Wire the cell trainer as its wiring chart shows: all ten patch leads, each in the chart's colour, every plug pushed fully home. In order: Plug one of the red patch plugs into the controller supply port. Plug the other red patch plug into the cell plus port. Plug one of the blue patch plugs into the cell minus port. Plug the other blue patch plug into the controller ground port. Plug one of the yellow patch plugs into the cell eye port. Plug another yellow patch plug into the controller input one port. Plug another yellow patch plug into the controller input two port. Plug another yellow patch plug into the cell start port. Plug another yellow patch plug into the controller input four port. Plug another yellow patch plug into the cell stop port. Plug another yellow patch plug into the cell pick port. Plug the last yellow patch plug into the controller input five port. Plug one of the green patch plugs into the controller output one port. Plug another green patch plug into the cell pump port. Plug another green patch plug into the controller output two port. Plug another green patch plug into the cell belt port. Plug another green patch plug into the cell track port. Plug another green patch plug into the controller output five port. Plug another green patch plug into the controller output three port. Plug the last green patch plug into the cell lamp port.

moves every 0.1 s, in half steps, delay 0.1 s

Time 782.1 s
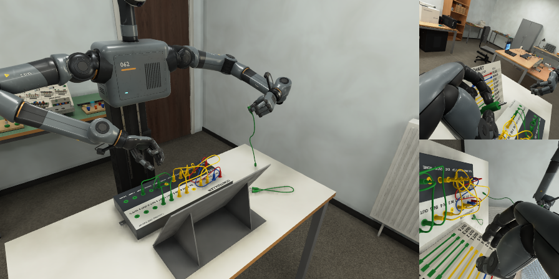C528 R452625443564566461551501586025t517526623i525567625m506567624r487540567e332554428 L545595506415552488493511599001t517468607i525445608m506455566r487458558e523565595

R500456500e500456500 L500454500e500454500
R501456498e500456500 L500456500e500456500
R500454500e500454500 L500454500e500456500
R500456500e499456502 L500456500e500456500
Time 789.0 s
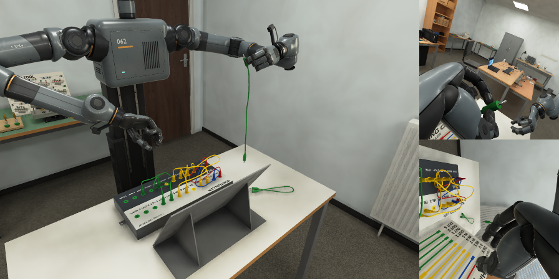C528 R452606443564566461551501586025t517526623i525567625m506567624r487540567e332535428 L532542481411545492501519598001t517467608i525445609m506455566r487458558e532542581

L464474459500504500500
L465476457500504500500
L465480457498504499500
L462482455498504499500
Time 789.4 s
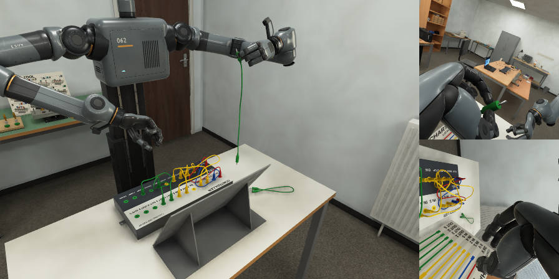C528 R452606443564566461551501586025t517526623i525567625m506567624r487540567e332535428 L524536472411545495504519598001t517467608i525445609m506455566r487458558e534543574

L460484454500504500500
L460484454500504500500
L459486456500504500500
L457486455500504500500e509488463
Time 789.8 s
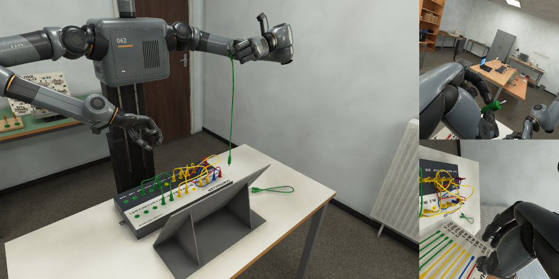C528 R452606443564566461551501586025t517526623i525567625m506567624r487540567e332535428 L516533463411545499508519598001t517467608i525445609m506455566r487458558e536544565

L457488455500504500500e509478466
L458488458500504500500e508478465
L457490459498504499500
L456490461498504499500e503484464
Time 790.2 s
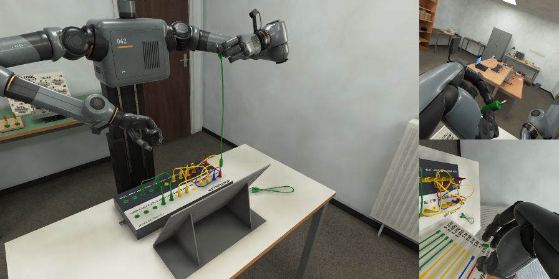C528 R452606443564566461551501586025t517526623i525567625m506567624r487540567e332534428 L506530453411545502512519598001t517467608i525445609m506455566r487458558e538540556

L456492461500504500500e503478464
L454490460500504500500e502474462
L454492460500504500500e501478461
L454492460499504502500e499478460
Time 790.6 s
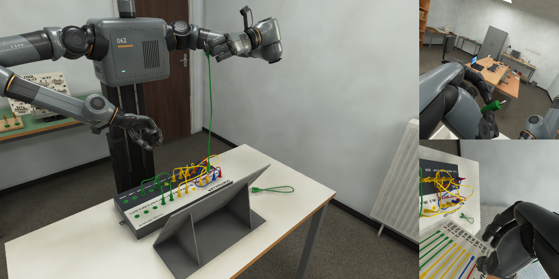C528 R452606443564566461551501586025t517526623i525567625m506567624r487540567e332535428 L497528444411545506516519597001t517467608i525445609m506455566r487458558e539536548

L454496460500504500500
L461496464500502500500
L467496470500502500500e496486469
L473498479498502499500
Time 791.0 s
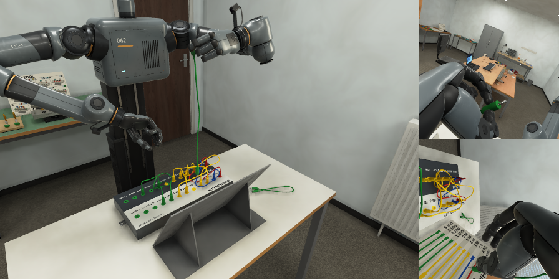C528 R452606443564566461551501586025t517526623i525567625m506567624r487540567e332535428 L487527436411545509519519596001t517467608i525445609m506455566r487458558e538533538

L481498486e498486485
L491500495500500500500
hold
hold
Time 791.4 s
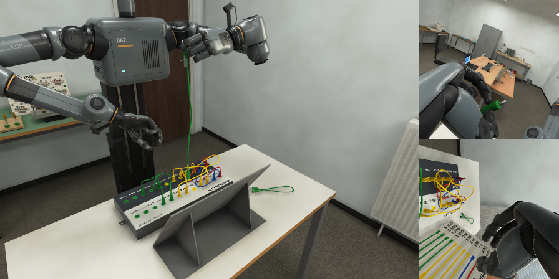C528 R452606443564566461551501586025t517526623i525567625m506567624r487540567e332534428 L483526432411545510520519596001t517467608i525445609m506455566r487458558e538530534

L500498500
hold
hold
L500500500
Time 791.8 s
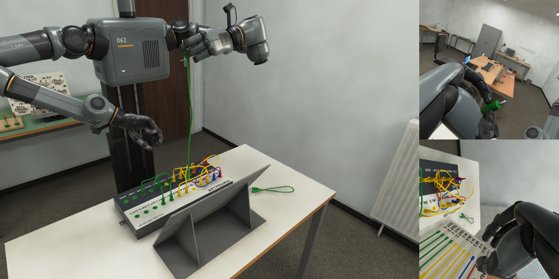C528 R452606443564566461551501586025t517526623i525567625m506567624r487540567e332534428 L483527432411545510520519596001t517467608i525445609m506455566r487458558e538530534

hold
hold
hold
hold
